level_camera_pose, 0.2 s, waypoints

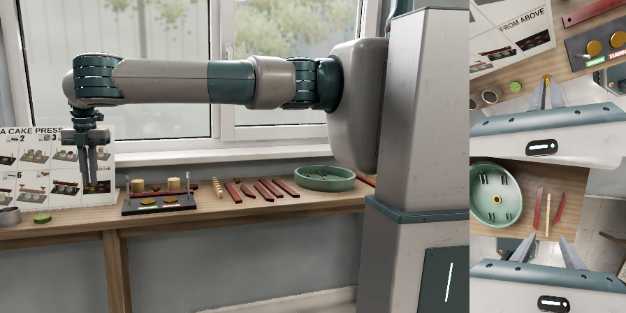R 639 174 1276, 0 100 -1, 98 0 19, 63. L -453 287 955, -1 100 0, 100 1 5, 13. Base. Camera 401, 0 21 98, 100 0 0
R660543569500600499598500519063 L387572489499600500600501505013 B500500500

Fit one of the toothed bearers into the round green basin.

R658563573500600500597500523052 L407572493500600500600500505000
